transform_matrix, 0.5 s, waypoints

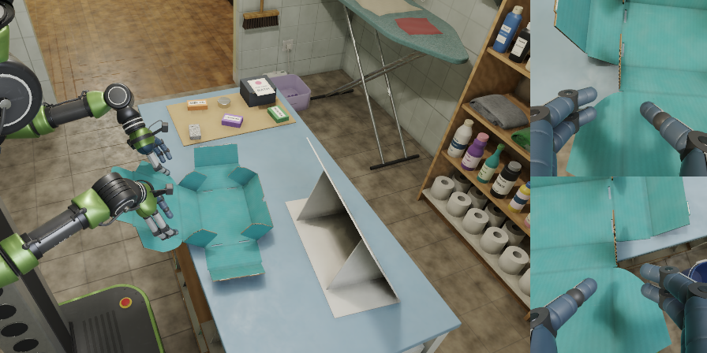R 325 -122 135, 44 -10 -89, -23 -97 0, 45, tips 0 -32 145, 12 31 147, -12 31 147. L 378 110 134, 44 -10 -89, -23 -97 0, 45, tips 0 32 145, 12 -31 147, -12 -31 147. Base. Camera 199 -877 1025, 34 64 -69, 91 -42 6
right matrix: 0.867 -0.227 0.444 0.325 -0.202 -0.974 -0.104 -0.122 0.456 0.001 -0.890 0.135; gripper: 0.045; thumb: 0.000 -0.032 0.145; index: 0.012 0.031 0.147; middle: -0.012 0.031 0.147
left matrix: 0.868 -0.226 0.443 0.378 -0.202 -0.974 -0.102 0.110 0.454 -0.001 -0.891 0.134; gripper: 0.045; thumb: 0.000 0.032 0.145; index: 0.012 -0.031 0.147; middle: -0.012 -0.031 0.147
base: 0.000 0.000 0.000

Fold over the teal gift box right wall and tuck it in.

right matrix: 0.869 -0.227 0.441 0.333 -0.202 -0.974 -0.103 -0.124 0.452 0.000 -0.892 0.132; gripper: 0.046; thumb: 0.000 -0.032 0.146; middle: -0.012 0.032 0.147
left matrix: 0.869 -0.226 0.441 0.385 -0.203 -0.974 -0.100 0.107 0.452 -0.003 -0.892 0.131; gripper: 0.046
base: 0.059 -0.014 0.000
